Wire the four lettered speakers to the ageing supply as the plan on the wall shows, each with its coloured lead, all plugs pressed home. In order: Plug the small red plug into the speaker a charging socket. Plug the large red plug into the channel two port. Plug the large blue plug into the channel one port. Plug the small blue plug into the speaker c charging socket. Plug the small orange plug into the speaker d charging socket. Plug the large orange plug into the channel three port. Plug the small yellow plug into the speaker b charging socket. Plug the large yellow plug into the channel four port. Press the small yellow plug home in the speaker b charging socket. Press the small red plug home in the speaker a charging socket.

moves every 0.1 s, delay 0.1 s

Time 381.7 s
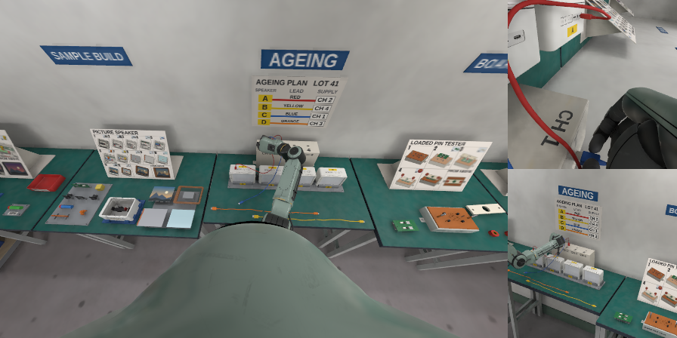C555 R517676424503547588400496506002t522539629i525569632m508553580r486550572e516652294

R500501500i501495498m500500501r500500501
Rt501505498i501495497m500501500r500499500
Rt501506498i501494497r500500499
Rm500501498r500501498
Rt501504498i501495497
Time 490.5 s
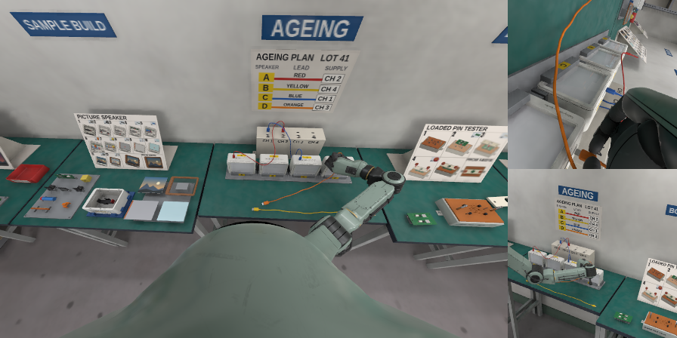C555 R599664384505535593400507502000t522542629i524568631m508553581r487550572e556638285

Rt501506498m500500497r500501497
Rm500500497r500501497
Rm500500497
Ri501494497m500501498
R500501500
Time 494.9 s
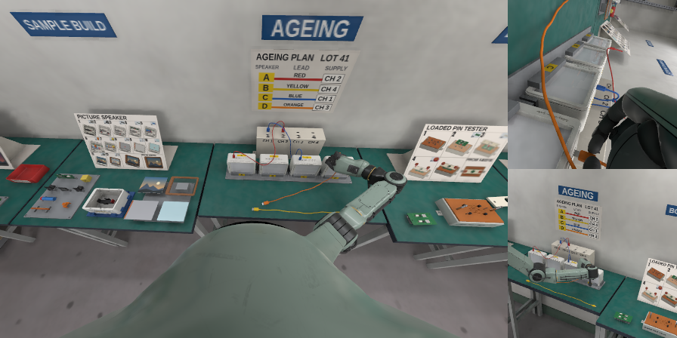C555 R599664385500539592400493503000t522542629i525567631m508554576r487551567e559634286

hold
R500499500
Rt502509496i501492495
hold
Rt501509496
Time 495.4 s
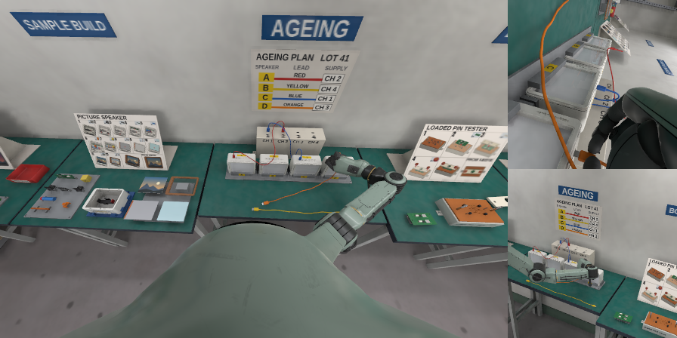C555 R599665385500539592400493503000t522542629i525567632m508554576r487551567e559634286

hold
hold
Rt501508496i501492496
R500499500
R500498499
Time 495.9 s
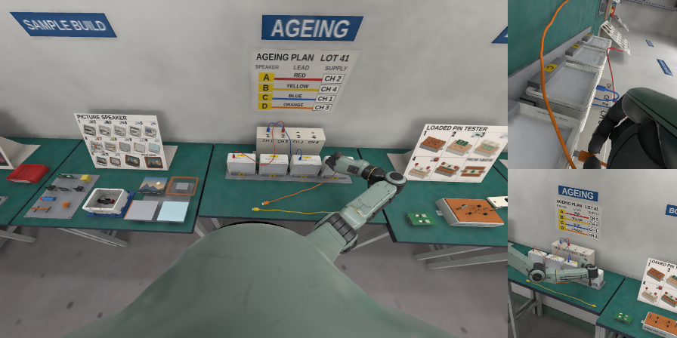C555 R599664385500539592400493503000t522542629i525567632m508554576r487551567e559634286

R500498498
R501499497
R501501498
hold
R500501500
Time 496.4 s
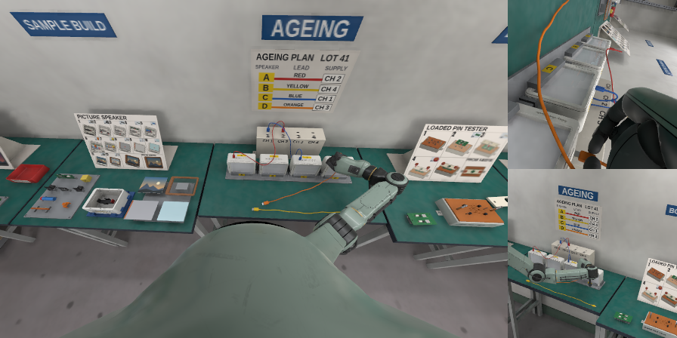C555 R600664384500539592400493503000t522542629i525567632m508554576r487551567e559634286

R500501501
hold
R499501500
R499502500
R499502500
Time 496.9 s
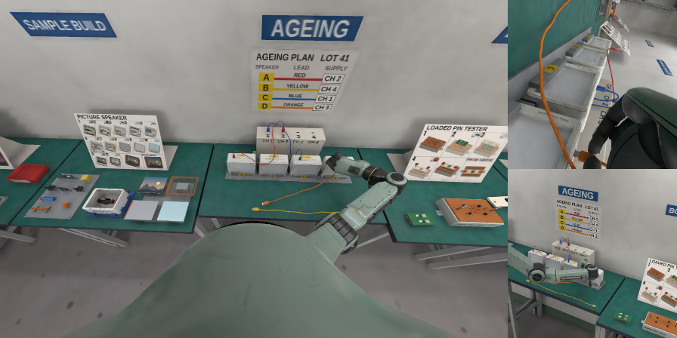C555 R600665384500539592400493503000t522542629i525567632m508554576r487551567e559634286

R500500500
hold
hold
hold
hold
hold
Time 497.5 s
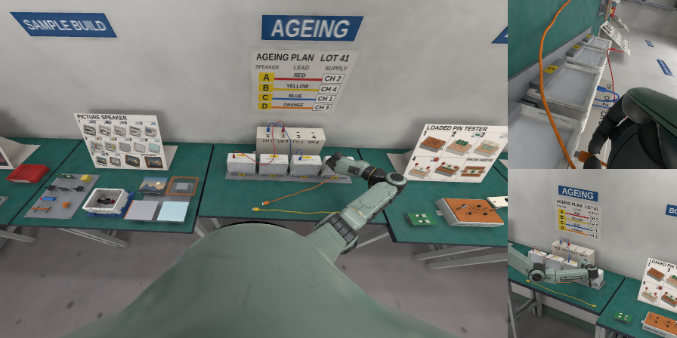C555 R600665384500539592400493503000t521543629i525567632m508554576r487551567e559634286

R499500500
hold
R500501500500497500500
R501501500500494500500
R501501500500493500500
R501501500499495500500
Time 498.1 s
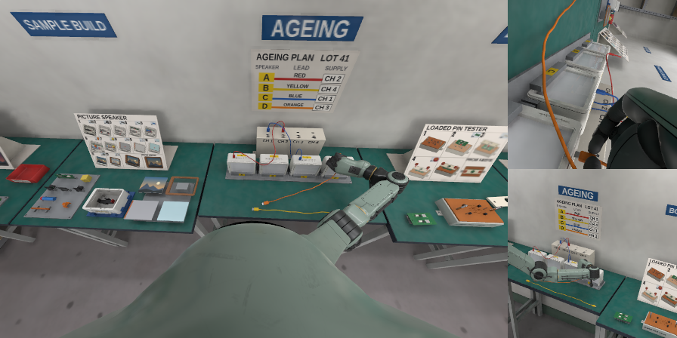C555 R600665384495539592400493497000t521543629i525567632m508554576r487551567e561631287

R500501500499502500500t502509496i501491495
R499501500500509500500
R498501500500512500500t502511495i502489494
R497501501500513500500t503513494i503488493
R499502501500506500500t503515493i503486492
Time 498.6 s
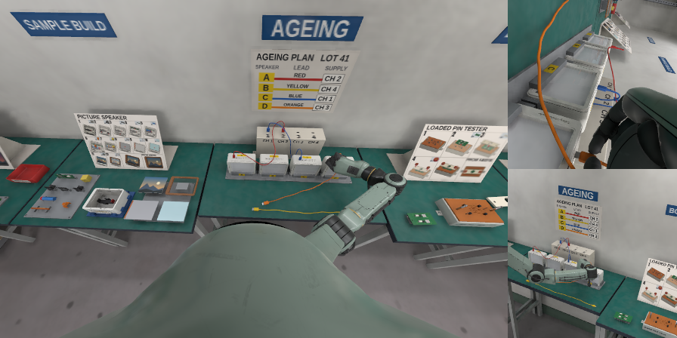C555 R600665384502540592400493505000t521542629i524567632m508554576r487551567e558636285

R500502499501497500500t503516492i503485491
R501502500501494501500t503516491i501484490
R501501501500495501500i502484490
R500500500500497500500
Rt504517491
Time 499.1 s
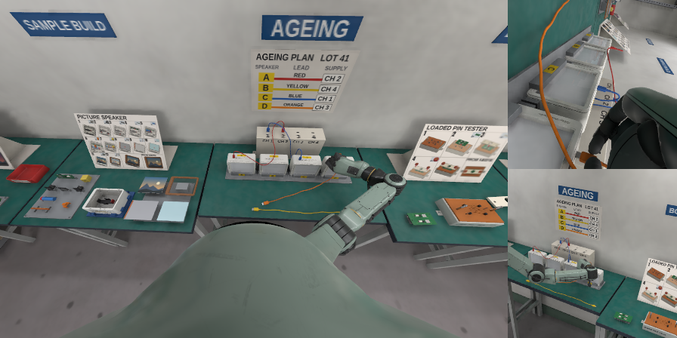C555 R599665384500539592400493504000t520543630i524567632m508554576r487551567e558635285

hold
Rt504514493i503486492m500500499
Rt503511494i502489493
Rt503512493i501487492
Rt503514492i500486491
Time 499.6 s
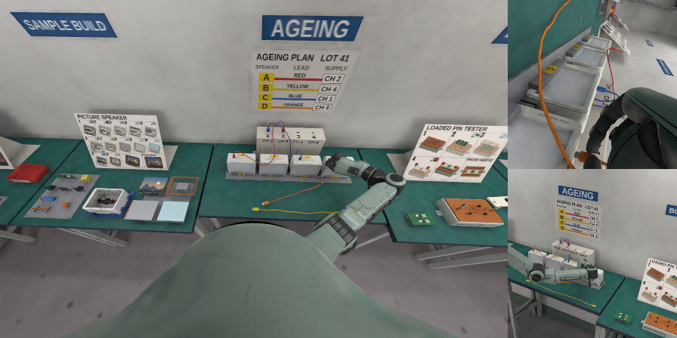C555 R599665384500539592400493503000t521543630i526567632m508554575r487551567e558635286

Rt503512494i502488493
R500499500t503510495i502491495
R501499501
hold
R501500501500502500500
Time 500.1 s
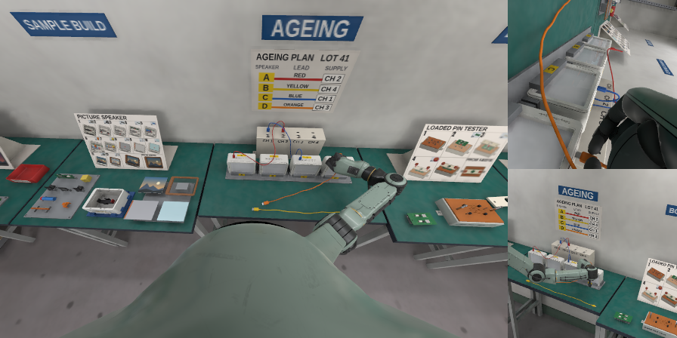C555 R600665384500539592400493503000t521542630i525567632m508554575r487551567e559635286

R500501500500505500500
R499501500500506500500
R498501500500506500500t502511495i502490494
R500502500500500500500t503512494i502488493
R502502500500492500500t502511495i501490495
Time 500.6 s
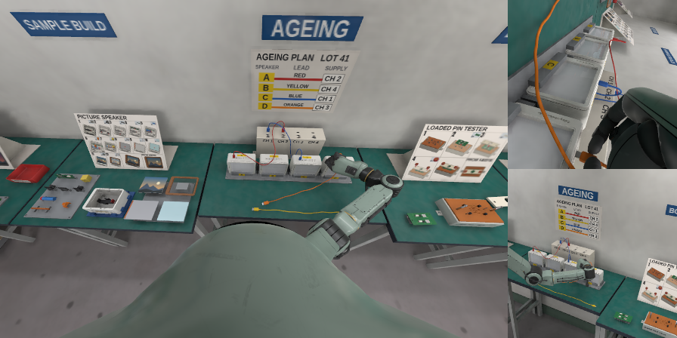C555 R600665384508539592401493511000t521543630i525567632m508554575r487551567e555639283

R503502500500488500500t503512494i501489494
R502502501500488500500t503511494i502490494
R501502501499492500500t503510495i502490495
R499502500499501500500t502512494i502489494
R498502500499506499500t502513494i502488493
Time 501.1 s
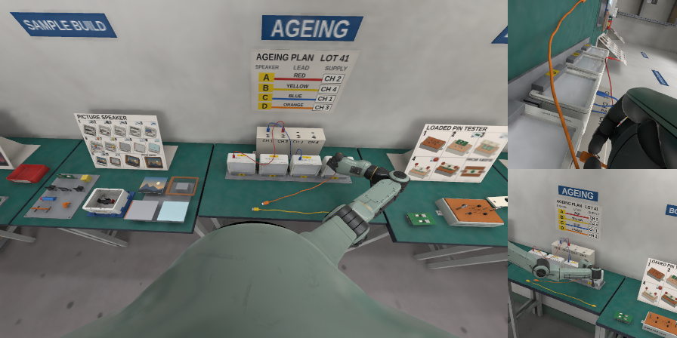C555 R600665384492539592400493495000t521543630i525567632m508554575r487551567e564627289

R498502500499506500500t503515493i503486492
R499501500500504500500t504516492i503485491
Rt504517490i503483489
R501503500500501500500i501483489
hold
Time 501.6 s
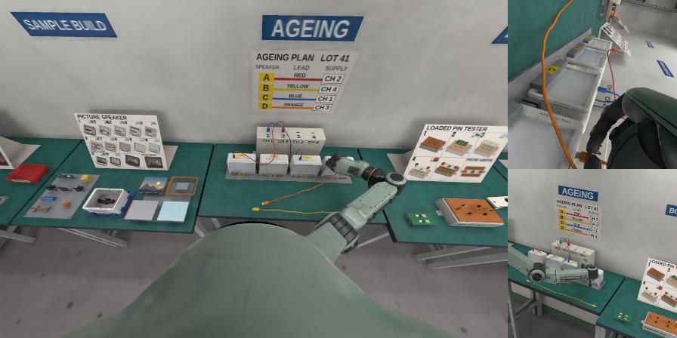C555 R600665384499539592400493502000t521544630i527567632m508554575r487551567e559634286

hold
R500501501
hold
hold
R500502500
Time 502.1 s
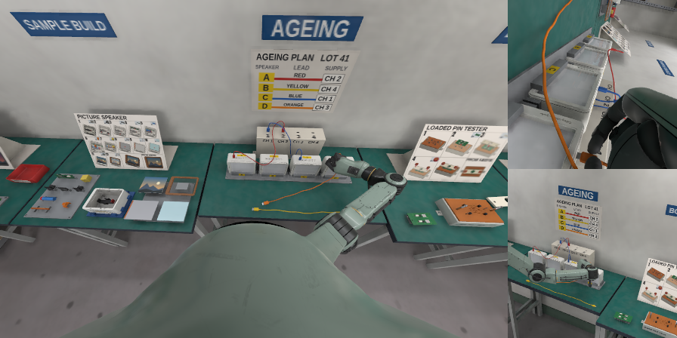C555 R600665384500539592400493503000t520544630i525567632m508554575r487551567e559634286

hold
R500503500500503500500t505518490i503482489
R500503501500505500500
R500503500500501500500t505518490
R501503500500496500500
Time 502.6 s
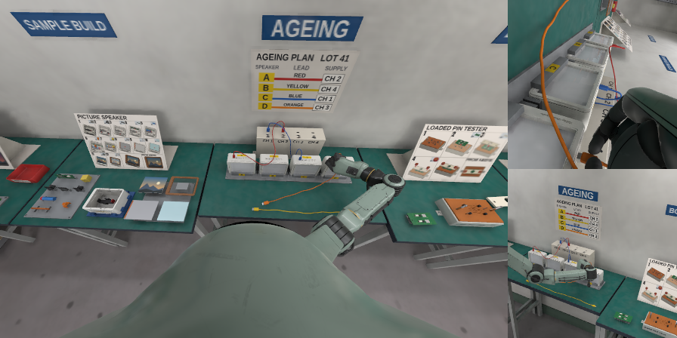C555 R600666384503539592400493506000t519543630i524567633m508554575r487551567e557636285

R502503501500494500500
R502503501499495500500
R501504501499499500500
R500504501500504500500
hold
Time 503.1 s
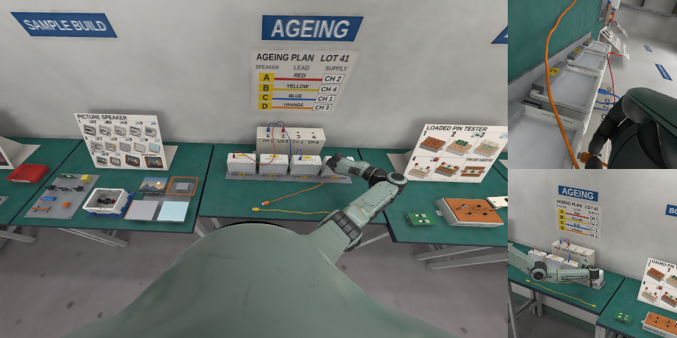C555 R600666384498539592400493500000t519544630i524568633m508554575r487551567e561631287

hold
hold
R500504501t505519489i504481487
hold
R500505501499497500500
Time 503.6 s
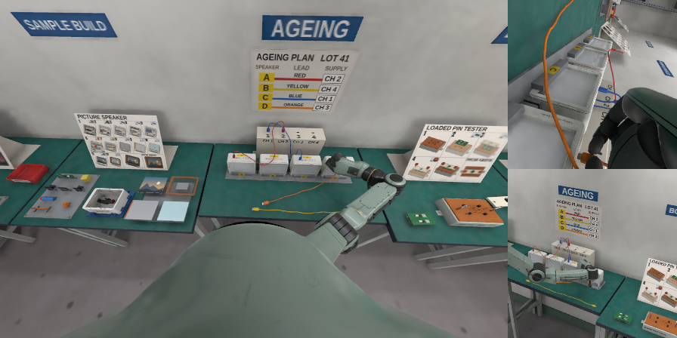C555 R600666384500539592400493502000t519544630i525568633m508554575r487551567e559634286

R501505501499494500500
R501506501499498500500
R499506501499505500500
R498506500500509500500
R499506500500509500500
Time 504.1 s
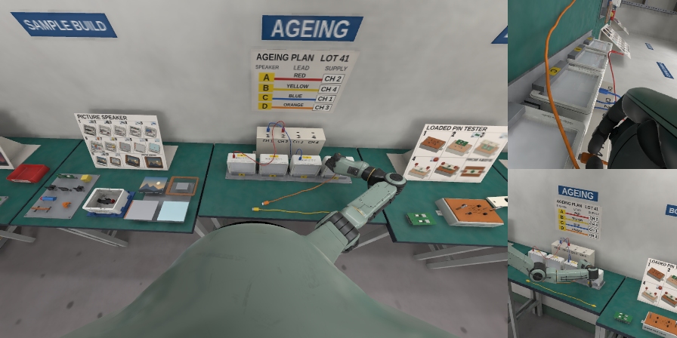C555 R599666384500539592400493503000t519544629i525568633m508554575r487551567e560633287

R500506500499502500500
R501506500500495501500
R502506501500493501500
R501506501499495500500
R500505501499500500500
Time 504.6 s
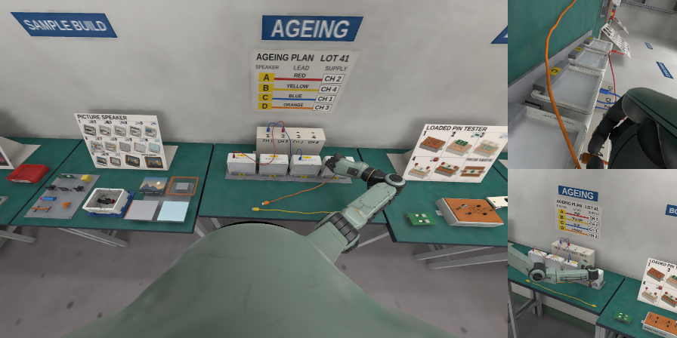C555 R599667384498539592400493501000t518545629i525568633m508554575r487551567e560633287

R499504500499503500500
R499503500
hold
hold
R500503501
hold
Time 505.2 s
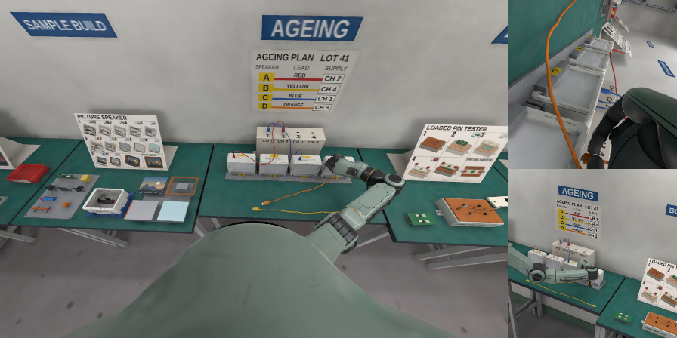C555 R599667384500539592400493502000t518545629i525568633m508554575r487551567e559634286

R501503502
R501504502
R501505502
R501506502
hold
